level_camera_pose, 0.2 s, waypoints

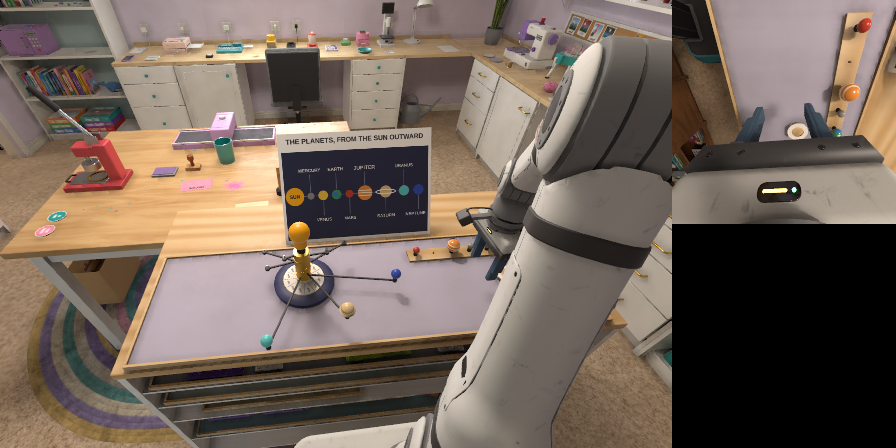R 333 550 470, 0 100 0, -17 0 99, 57. Base. Camera 658, 0 67 74, 100 0 0
R583637368500600500483500599057 B500500500

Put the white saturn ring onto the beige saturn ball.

R594639372500600500483500599065
